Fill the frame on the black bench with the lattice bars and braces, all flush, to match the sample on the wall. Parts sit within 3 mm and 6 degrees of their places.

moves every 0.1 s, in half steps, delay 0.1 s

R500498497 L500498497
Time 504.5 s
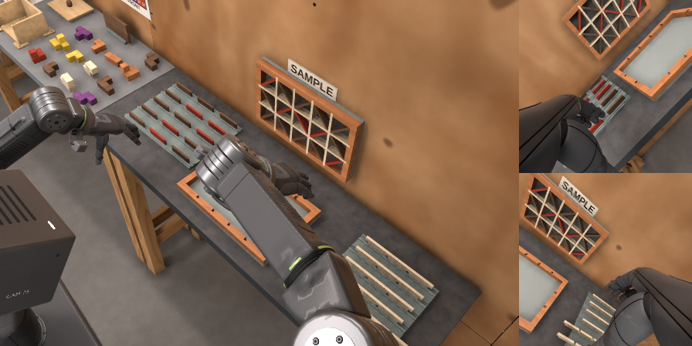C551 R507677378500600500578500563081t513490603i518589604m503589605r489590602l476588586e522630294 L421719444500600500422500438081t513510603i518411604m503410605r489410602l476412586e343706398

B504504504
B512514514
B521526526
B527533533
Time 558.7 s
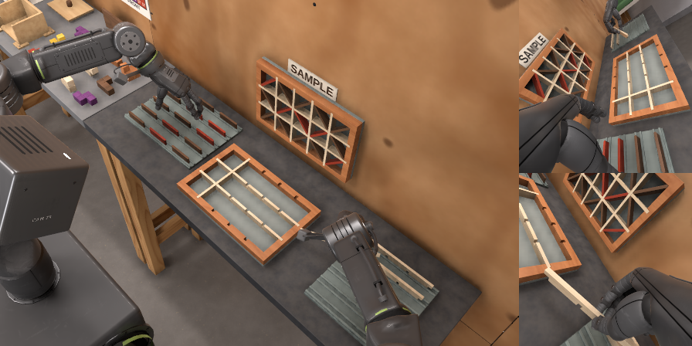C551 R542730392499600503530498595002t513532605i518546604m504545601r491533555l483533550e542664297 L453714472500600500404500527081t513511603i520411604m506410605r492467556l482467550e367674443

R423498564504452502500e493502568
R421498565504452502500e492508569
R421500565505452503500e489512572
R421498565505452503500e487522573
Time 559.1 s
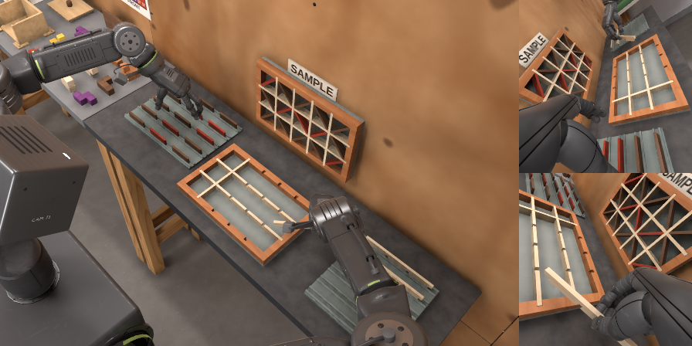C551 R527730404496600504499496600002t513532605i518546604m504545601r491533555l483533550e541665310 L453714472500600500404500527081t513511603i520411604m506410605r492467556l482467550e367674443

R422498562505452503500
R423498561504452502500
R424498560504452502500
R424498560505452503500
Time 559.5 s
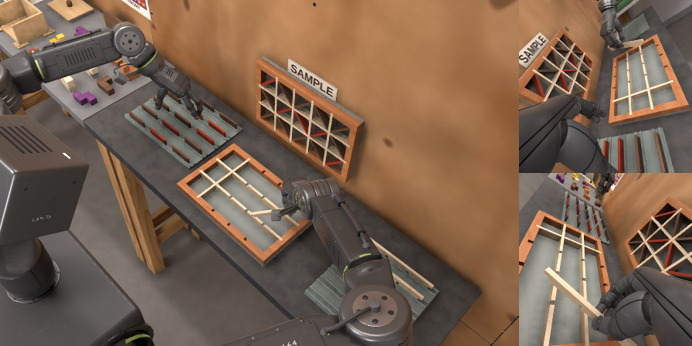C551 R516730414494600505476494597002t513532605i518546604m504545601r491533555l483533550e539668319 L453714472500600500404500527081t513511603i520411604m506410605r492467556l482467550e367674443

R424498560505452503500
R423500561505452503500e462544577
R423502561504452502500e453542582
R423508558504452502500e446540583
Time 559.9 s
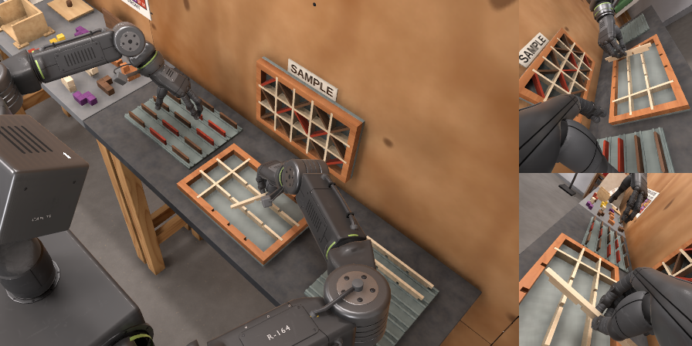C551 R502730425491599504448492585002t513532605i518546604m504545601r491533555l483533550e532677334 L453714472500600500404500527081t513511603i520411604m506410605r492467556l482467550e367674443

R429516553504456502500
R444528539504464502500
R460534528504476502500
R477526513503486500500
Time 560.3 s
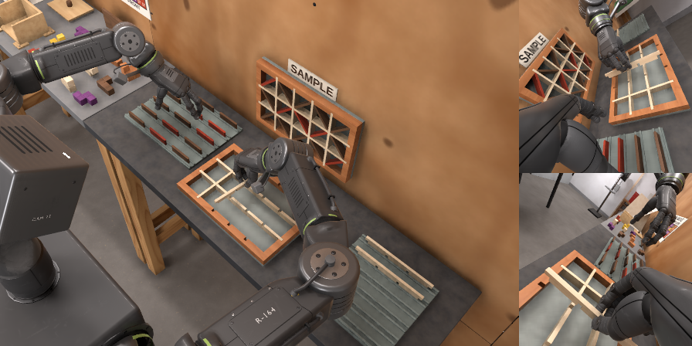C551 R492732433489599503431490571002t513532605i518546604m504545601r491533555l483533550e525682344 L453714472500600500404500527081t513511603i520411604m506410605r492467556l482467550e367674443

hold
hold
hold
hold
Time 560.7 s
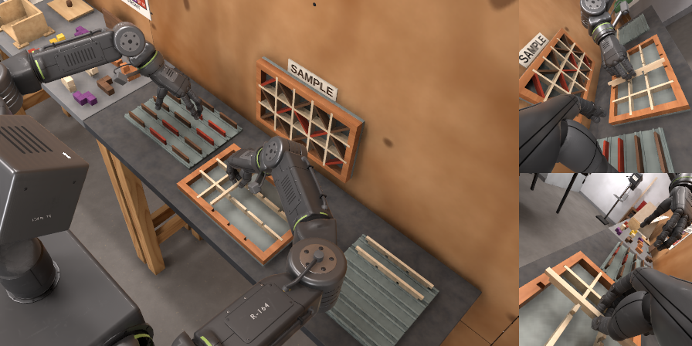C551 R489736435489599504426489567002t513532605i518546604m504545601r491533555l483533550e522685347 L453714472500600500404500527081t513511603i520411604m506410605r492467556l482467550e367674443

hold
hold
R502498496
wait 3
R500500500502500496500
R499502501500500492500
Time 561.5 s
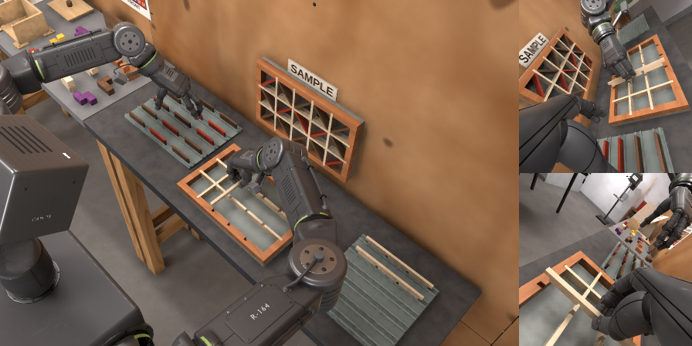C551 R490736435489599504426489567002t513532605i518546604m504545601r491533555l483533550e522685346 L453714472500600500404500527081t513511603i520411604m506410605r492467556l482467550e367674443

R499506501502502490500
R499508501500502492500
R499510499
R499510499
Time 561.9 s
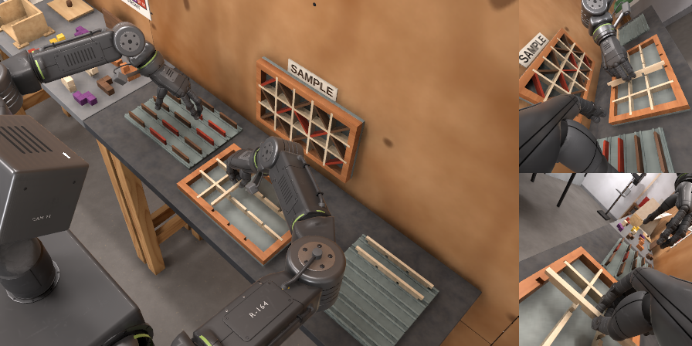C551 R490737436494600504427492567002t513532605i518546604m504545601r491533555l483533550e522684347 L453714472500600500404500527081t513511603i520411604m506410605r492467556l482467550e367674443

R497508494501500499500
R496506493
R495504491500500500500
R496502493497500503500
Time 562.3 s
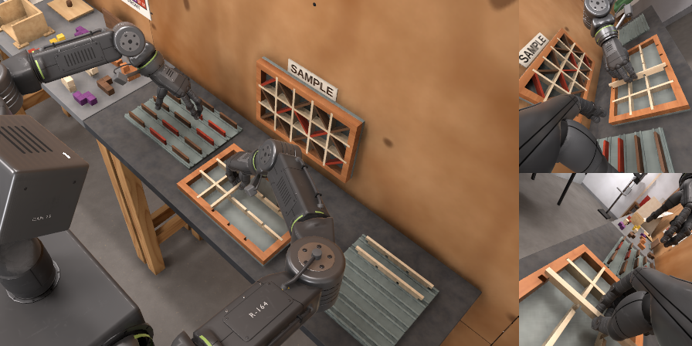C551 R489739436495600505426493567002t513532605i518546604m504545601r491533555l483533550e522685347 L453714472500600500404500527081t513511603i520411604m506410605r492467556l482467550e367674443

R497502494496498504500
R497502497495498507500
R500504500
R503504500497500505500
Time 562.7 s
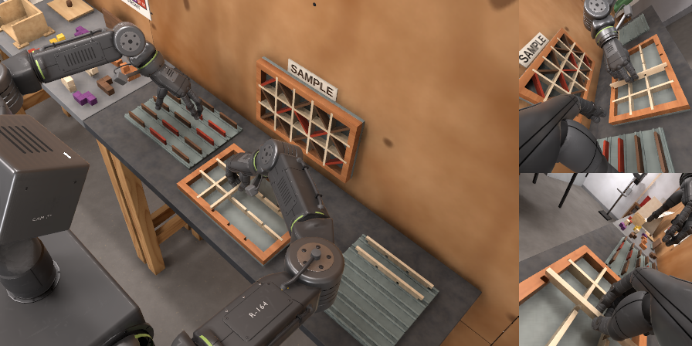C551 R489739435492600502426493567001t513532605i518546604m504545601r491533555l483533550e521685347 L453714472500600500404500527081t513511603i520411604m506410605r492467556l482467550e367674443

R504504502
R506502500499500501500
R501504499
R499506496
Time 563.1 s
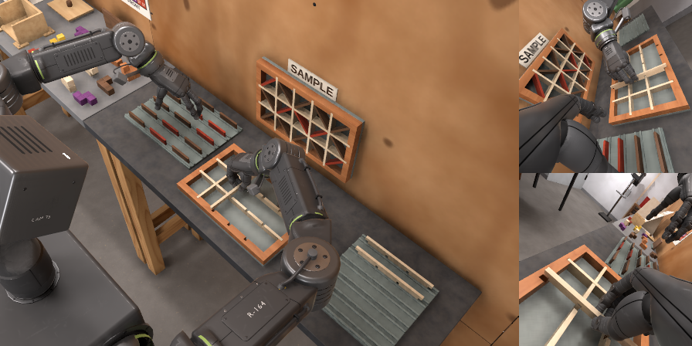C551 R489740436490600501426492567001t514532605i518546604m504545601r491533555l483533550e520687349 L453714472500600500404500527081t513511603i520411604m506410605r492467556l482467550e367674443

R500508494
R502508493
R505506490
R506502489
